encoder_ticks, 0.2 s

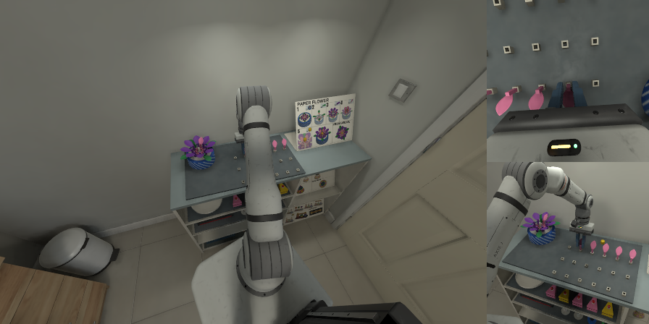R joints 26 50 80 -3 63 -8, 583 -262 61, -23 7 -97, 27 96 0, 18. Torso joints 513. Camera -8 109 724, 58 -35 -73, -51 -86 0
2341,2619,2961,2019,2768,1952,18,513

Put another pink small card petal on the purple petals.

2341,2624,2960,2019,2766,1952,0,513
